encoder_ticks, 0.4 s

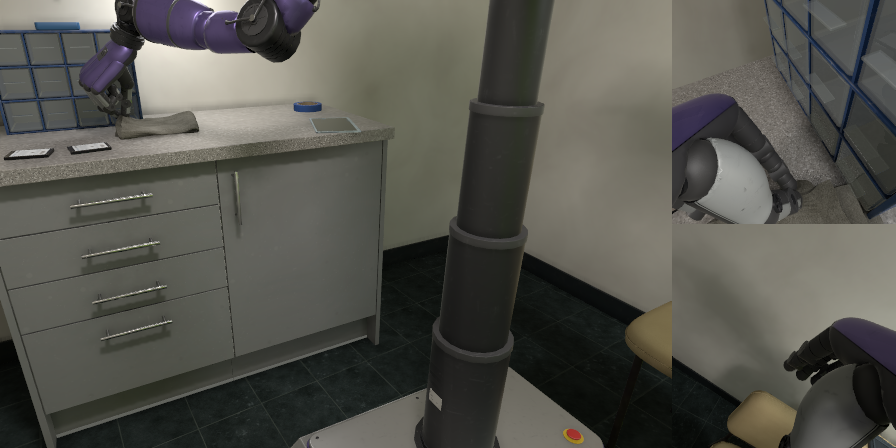R joints 69 5 -66 109 34 -114 77, 660 78 1328, 0 0 -100, 100 0 0, 168, tips 26 -18 216, 37 182 218, 7 183 219, -22 184 213, -49 181 180. L joints -34 12 121 72 13 -72 69, -563 1030 972, 24 38 -89, 97 -5 24, 0, tips 26 -71 216, 29 -94 218, 11 -79 110, -18 -75 98, -39 -73 89. Torso joints 760. Camera -663 -636 1231, 43 82 -39, 89 -46 0
2837,2107,1300,3286,2433,748,2925,168,26,-18,216,37,182,218,7,183,219,-22,184,213,-49,181,180,1656,2190,3429,2866,2197,1233,2833,0,26,-71,216,29,-94,218,11,-79,110,-18,-75,98,-39,-73,89,760

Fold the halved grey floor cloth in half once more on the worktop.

2836,2107,1300,3286,2433,748,2925,168,26,-18,216,37,182,218,7,183,219,-22,184,213,-49,181,180,1653,2193,3427,2868,2192,1223,2835,0,30,-101,204,35,-65,205,11,-78,110,-18,-75,98,-38,-73,89,760
